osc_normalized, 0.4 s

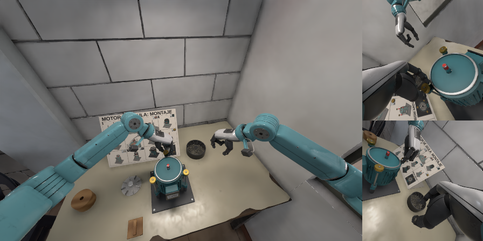R 468 -189 987, 0 1 -100, 75 66 0, 23, tips 15 20 124, 15 73 126, 6 43 74. L 486 57 956, 0 0 -100, -19 98 0, 2, tips 1 -36 124, 28 -61 125, 7 -45 70. Base. Camera 134 -3 1432, 77 -3 -63, -4 -100 0

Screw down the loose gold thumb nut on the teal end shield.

[0.000, 0.000, 0.000, 0.000, 0.000, 0.000, 0.52, 0.000, 0.000, 0.000, 0.000, 0.000, 0.000, 0.000, 0.000, 0.000, 0.000, 0.000, 0.000, 0.000, 0.000, 0.000, 0.71, 0.054, 0.057, 0.000, -0.049, -0.052, 0.001, 0.000, 0.000, 0.000, 0.000, 0.000, 0.000]
